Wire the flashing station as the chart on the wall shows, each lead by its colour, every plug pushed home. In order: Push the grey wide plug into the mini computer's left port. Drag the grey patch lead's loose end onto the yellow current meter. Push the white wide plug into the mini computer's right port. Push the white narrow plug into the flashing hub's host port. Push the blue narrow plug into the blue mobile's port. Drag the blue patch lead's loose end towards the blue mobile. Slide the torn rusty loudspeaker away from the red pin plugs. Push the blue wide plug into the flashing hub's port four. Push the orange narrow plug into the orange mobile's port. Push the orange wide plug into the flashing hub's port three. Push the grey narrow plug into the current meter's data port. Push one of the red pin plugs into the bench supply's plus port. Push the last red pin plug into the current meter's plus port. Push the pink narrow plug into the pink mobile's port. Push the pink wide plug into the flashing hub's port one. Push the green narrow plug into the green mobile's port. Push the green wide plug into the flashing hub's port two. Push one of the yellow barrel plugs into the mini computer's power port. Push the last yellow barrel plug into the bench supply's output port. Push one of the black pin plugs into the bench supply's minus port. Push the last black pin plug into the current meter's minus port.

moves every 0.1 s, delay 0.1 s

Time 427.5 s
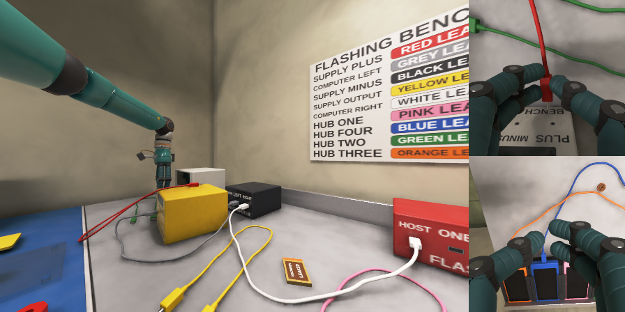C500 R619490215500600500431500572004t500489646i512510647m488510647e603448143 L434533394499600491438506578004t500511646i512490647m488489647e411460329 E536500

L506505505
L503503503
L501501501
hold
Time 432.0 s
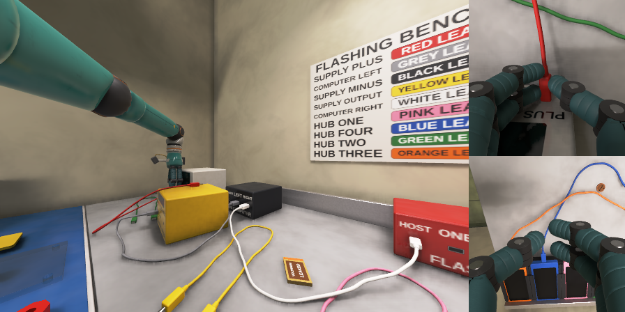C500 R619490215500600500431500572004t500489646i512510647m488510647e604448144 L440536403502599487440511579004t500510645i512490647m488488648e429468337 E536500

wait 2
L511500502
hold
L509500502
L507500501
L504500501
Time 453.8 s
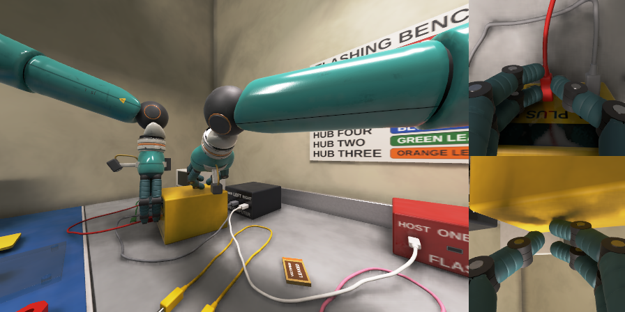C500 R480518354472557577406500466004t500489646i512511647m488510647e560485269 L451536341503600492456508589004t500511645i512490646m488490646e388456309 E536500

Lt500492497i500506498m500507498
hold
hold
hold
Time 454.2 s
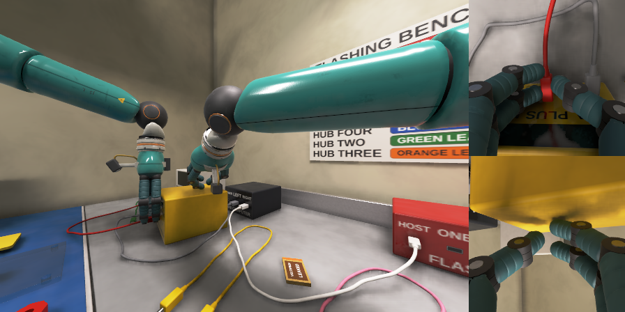C500 R480518354472557577406500466004t500489646i512511647m488510647e560485269 L451536341503600492456508589005t500512645i512490646m488490647e388456309 E536500

Ri500506502 Lt500493497i500505498m500506497
L500501501t500499499i500500499m500500499
Lt500505500i500494500m500494500
Lt500507500i500492500m500493500
L501500501t500507501i500492501m500493500
Li500496500m500496500
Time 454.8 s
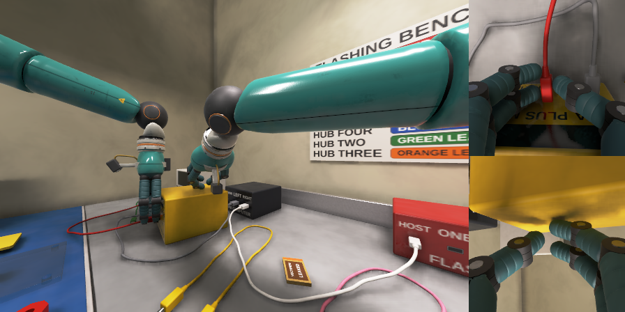C500 R481518354472557577406500466004t500489646i512510646m488510647e560485269 L451536342503600492456508589013t500516645i512486646m488486646e388456309 E536500

Lt500501500i500499500
Ri500506503
hold
R500502500 L499497500
R500498500i500506503 L499493500
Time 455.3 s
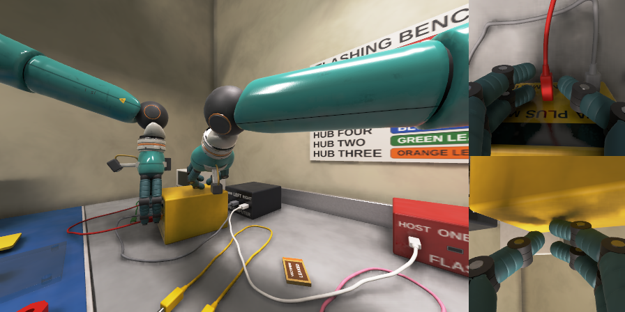C500 R481518354472557577406500466004t500489646i512510647m488510647e560485269 L451536342503600492456508589020t500519645i512482646m488482646e388456309 E536500

R500490500i500505502 L498487499
R501483499i500502501 L498481499
R504482495498497498500i500496498 L497474500
R509485490496493497500i500495498 L497468500e495504495
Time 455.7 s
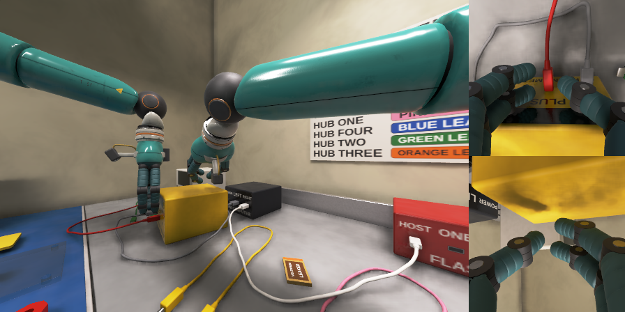C500 R481513354472558576406500465006t500489646i512515649m488510647e560483269 L450529341503600492456508589020t500519645i512482646m488482646e387456307 E536500

R514488485494489495500 L497462499
R517490482492487494500 L497458498
R517491481491486494500i500499499 L496457496
R517492481491485494500 L497459496
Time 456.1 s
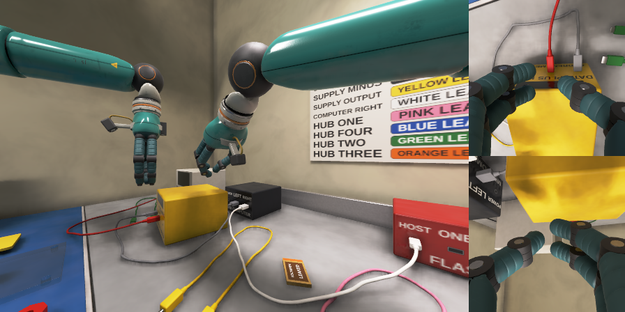C500 R487509347465567565413503450004t500489646i512511647m488510647e568476267 L449512341503600492456508589020t500519645i512482646m488482646e384458304 E536500

R517492481491485493500 L498468497
R517493480491486493500 L499478498
R516494480491486494500 L499489498
R516493480492485494500e509490495 L500496499
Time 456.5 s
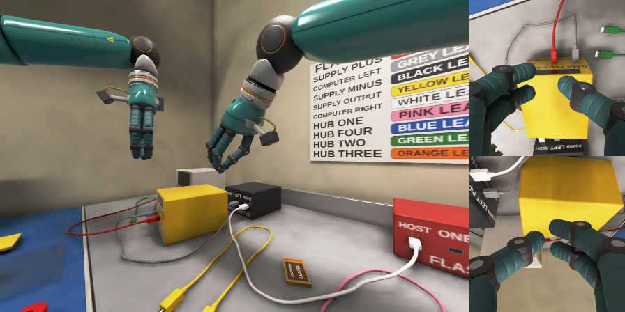C500 R494506337460579547427503432004t500489646i512510646m488510647e575470264 L448499339503600492456508589020t500519645i512482646m488482646e384457304 E536500

R515494481492485493500e507490496 Le501502502
R514495481493485493500e505493497
R510500481496485494500e505498498
R507501483499484494500
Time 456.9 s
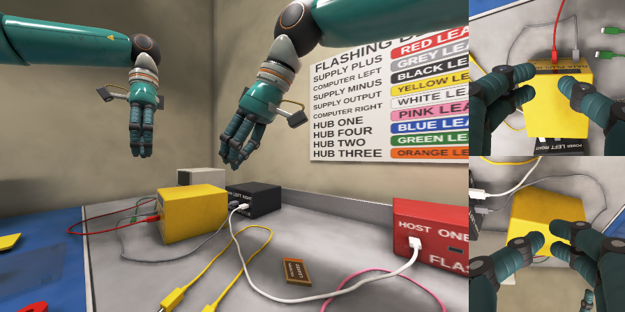C500 R500503328459587529445502417004t500489646i512510646m488510647e579467262 L448498339503600492456508589020t500519645i512482646m488482646e385457305 E536500

R505506483500484493500 L500501500
R504506483500484493500
R504506483500483493500
R504505484501483493500
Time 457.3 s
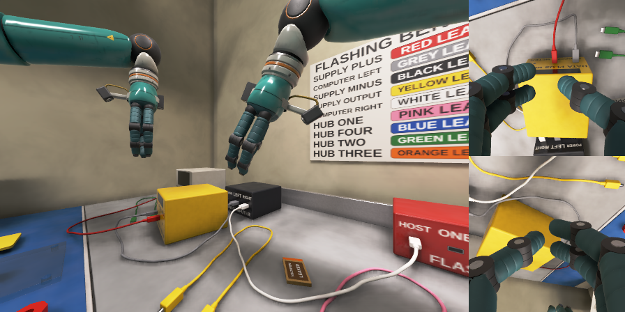C500 R503505319463591518470507405004t500489646i512510646m488510647e581467261 L448499339503600492456508589020t500519645i512482646m488482646e385457305 E536500

R504505484501484494500
R504506483500484494500
R504505482500484493500
R503505482501483493500
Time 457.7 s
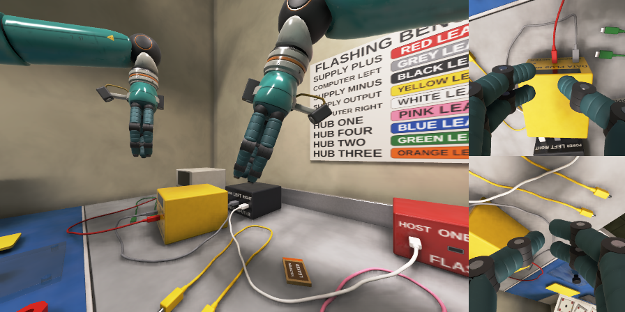C500 R505508313467594511492509401004t500489646i512510646m488510647e582467261 L448499339503600492456508589020t500519645i512482646m488482646e385457305 E536500

R503505483501483494500e501495499
R504505483501484494500
R504504482501484493500
R503505482500484493500
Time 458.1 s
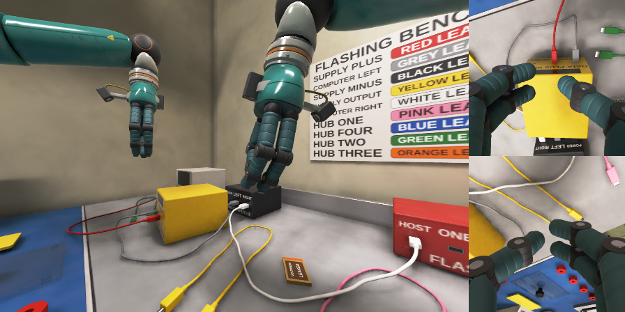C500 R506510305474597506519511402004t500489646i512510646m488510647e583465260 L448498339503600492456508589020t500519645i512482646m488482646e385457305 E536500

R504506483500483494500
R505506484501483494500
R505506483501484493500
R504505482501484493500
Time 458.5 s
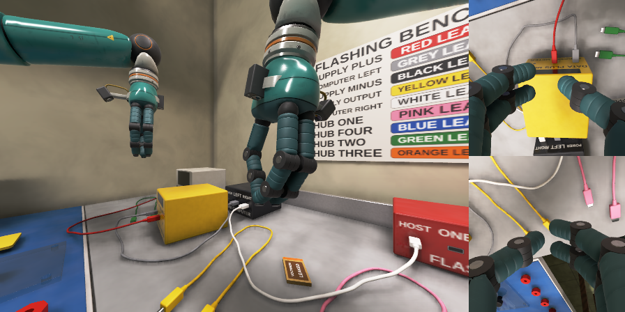C500 R509512296485599501546508412004t500489646i512510646m488510647e583465260 L448498339503600492456508589020t500519645i512482646m488482646e385457305 E536500

R504505482501483494500
R504505482500483493500
R504506483500484493500
R503505484501484494500e499494500
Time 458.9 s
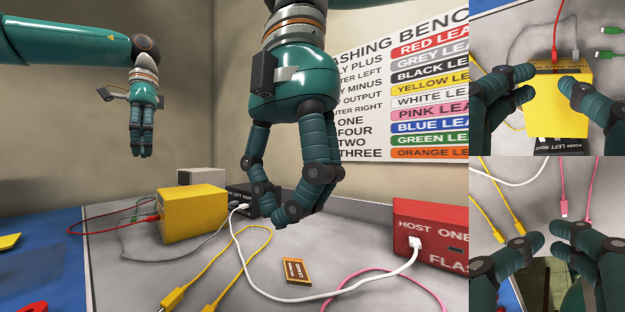C500 R510514289493600500565504424004t500489646i512510646m488510647e583464260 L448498339503600492456508589020t500519645i512482646m488482646e385457305 E536500

R502503487501487495500
R502502491500491496500
R501501496
hold
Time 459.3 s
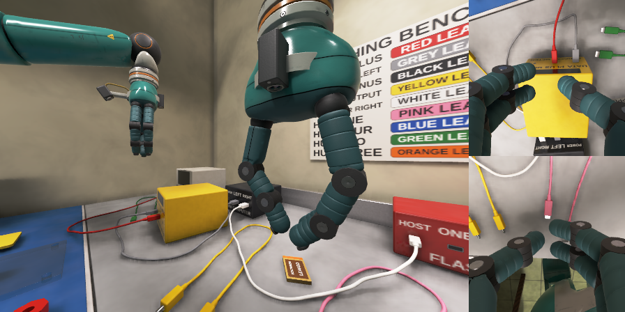C500 R515517286500600500578500437004t500489646i512510646m488510647e586464262 L451500340503600492455508589020t500519645i512482646m488482646e388459305 E536500

R500501500500500500500
hold
R500500500t500499500
Rt500491503i500509503m500509503
Rt500473506i500529506m500529506
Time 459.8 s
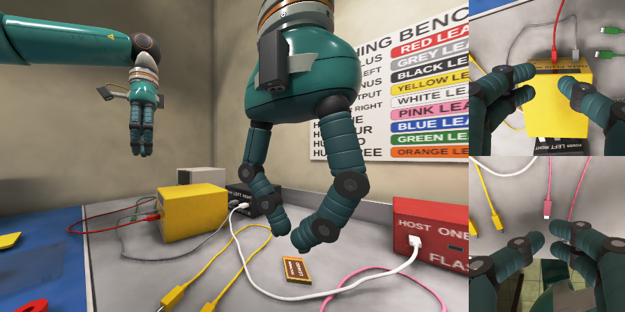C500 R515517286500600500578500437004t500489646i512510646m488510647e586464262 L451500340503600492455508589020t500519645i512482646m488482646e388459305 E536500

Rt500458505i500546504m500545504
Rt500449498i500551498m500551498
Rt500460495i500530497m500530497
Rt500475494i500523494m500524494
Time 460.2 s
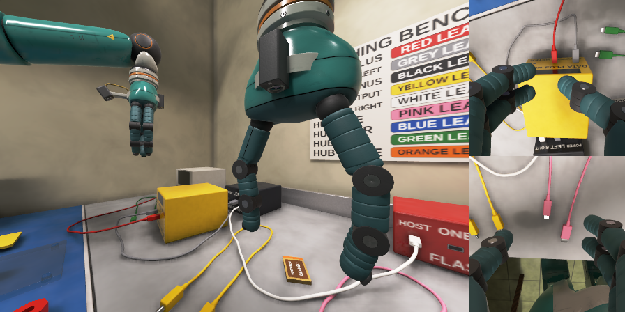C500 R515517286500600500578500437083t500450652i512551652m488550652e586464262 L451500340503600492455508589020t500519645i512482646m488482646e388459305 E536500

Rt500491497
Rt500495498
Rt500502499i500498499m500498499
R500502499t500511499i500488500m500488500
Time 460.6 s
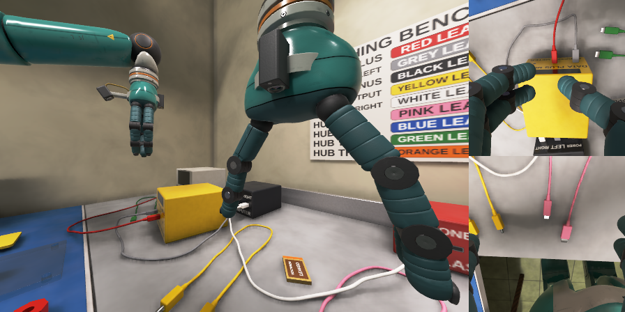C500 R515517286500600500578500437126t500426646i512573647m488573647e586464262 L451500340503600492455508589020t500519645i512482646m488482646e388459305 E536500

R500506499
R500512500t500511500i500489500m500489500
R499516500t500507500i500489500m500489500
R499518499t500506500i500489500m500489500
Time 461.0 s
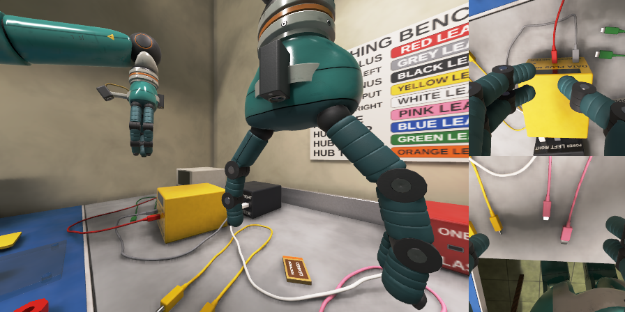C500 R515520286500600500578500437105t500438646i512560647m488561647e586466262 L451500340503600492455508589020t500519645i512482646m488482646e388459305 E536500

R500518499t500505500i500489500m500489500
R501518499t500506499i500489497m500489498
R501519499t500507500i500489493m500489494
R500519499t500508500i500488488m500488489
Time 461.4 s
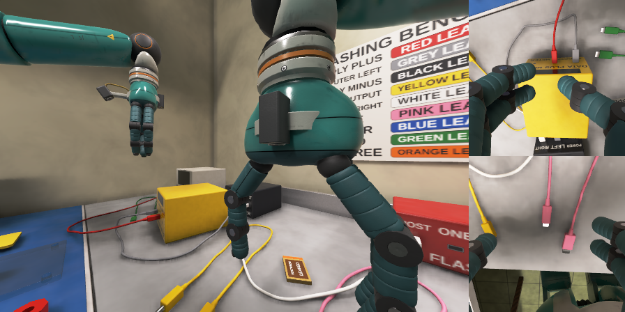C500 R515528285500600500578500437085t500445646i512547646m488547647e587471263 L451500340503600492455508589020t500519645i512482646m488482646e388459305 E536500

R499518499t500509498i500488486m500488485
R500518498t500509495i500489490m500489489
R500516498t500509491i500490495m500490494
R500512499t500510488i500490498m500490498
